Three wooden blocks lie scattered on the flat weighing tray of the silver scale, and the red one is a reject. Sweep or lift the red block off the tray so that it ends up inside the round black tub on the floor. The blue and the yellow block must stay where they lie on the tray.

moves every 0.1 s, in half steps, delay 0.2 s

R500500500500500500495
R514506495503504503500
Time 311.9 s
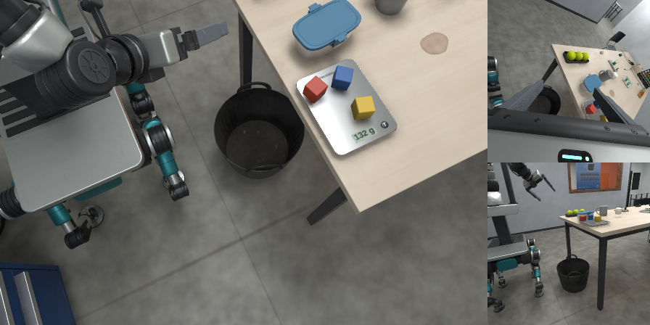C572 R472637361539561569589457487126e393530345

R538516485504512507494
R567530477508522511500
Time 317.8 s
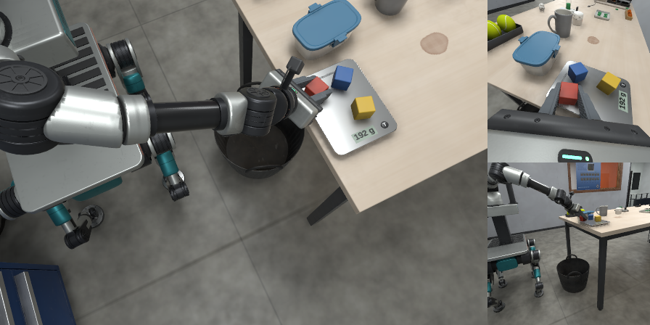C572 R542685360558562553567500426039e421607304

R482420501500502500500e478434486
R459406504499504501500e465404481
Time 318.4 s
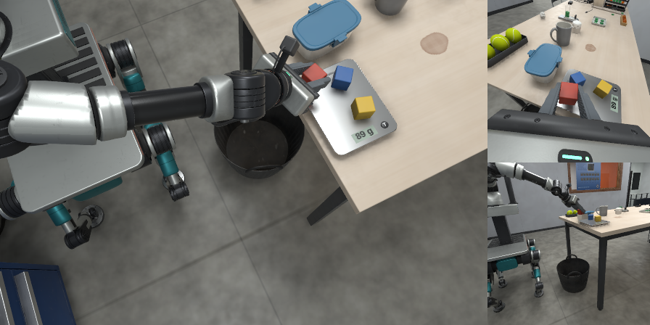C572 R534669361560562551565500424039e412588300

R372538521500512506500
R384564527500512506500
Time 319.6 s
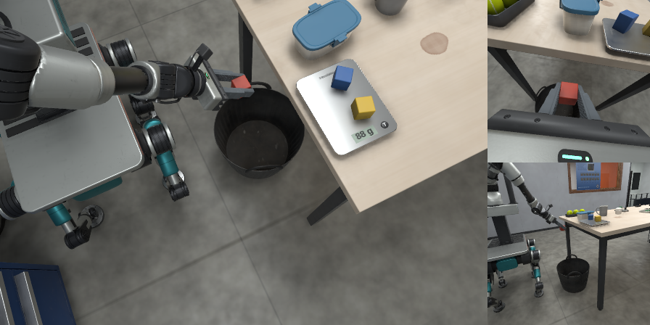C572 R497715375566568532543501410039e426593312

R505638526499516504500
R507638524497514506500
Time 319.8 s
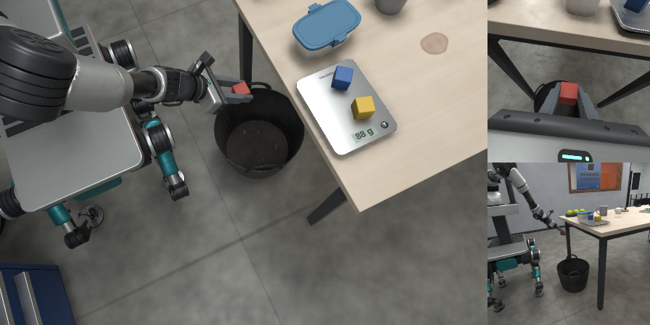C572 R497724377566569530541501409039e431603316

R508638523497514506500e525620557
R510638524496514504500e520616567
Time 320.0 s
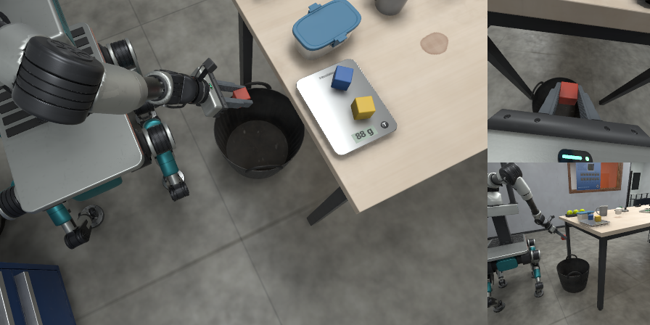C572 R498736379567570527536501407039e433614319

R511638523497514503500e514616575
R512638524e503620575
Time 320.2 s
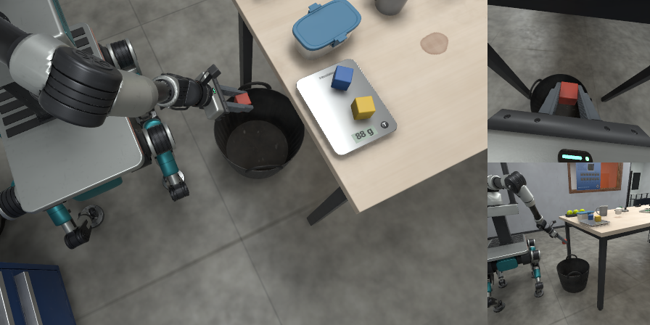C572 R499751382567571523532501405039e435624325

R514636523499506501500
R514634523
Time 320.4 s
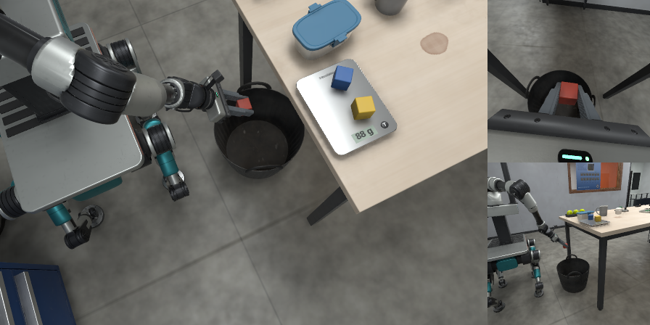C572 R500763384567572520528500404039e436634331

R515620521
R512602519e465598556
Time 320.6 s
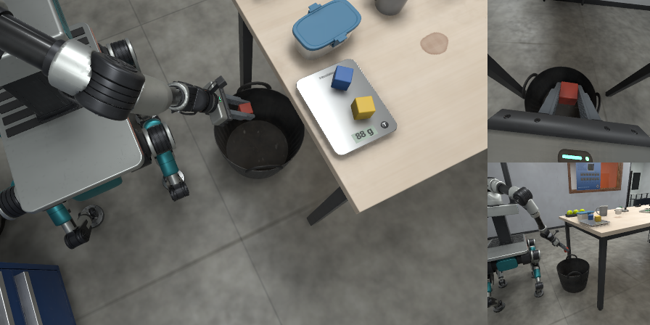C572 R501771385567572519528500404039e435645336

R508564511e477562539
hold
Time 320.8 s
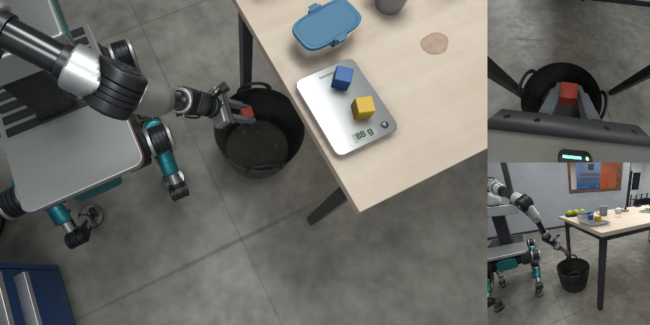C572 R503784387567572519527500404039e432654341

R503508500
hold
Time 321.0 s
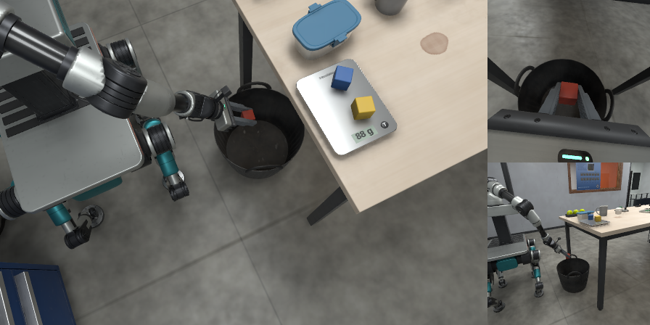C572 R503787388567572519527500404039e430658344

hold
hold
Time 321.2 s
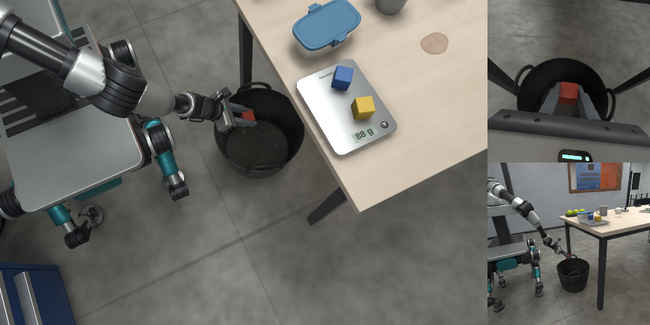C572 R503788388567572519527500404039e430658344

R500502500
R500512500e500514500
R500528500e500528500
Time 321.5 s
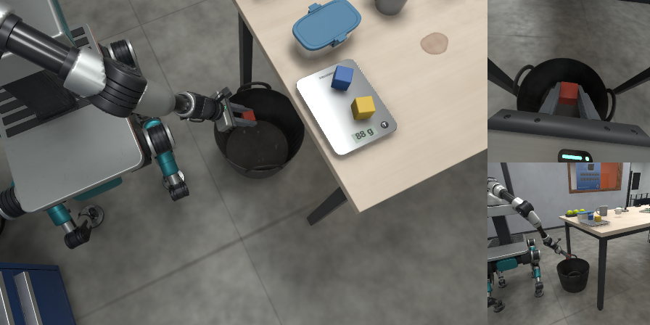C572 R503788388567572519527500404039e430658344

R499546501e499546501
R500560500e496560504
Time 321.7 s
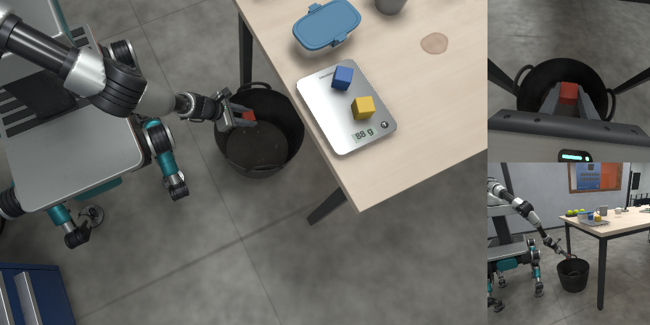C572 R503790388567572519527500404039e430660344

R500562500e494564503
R500558500e496560501
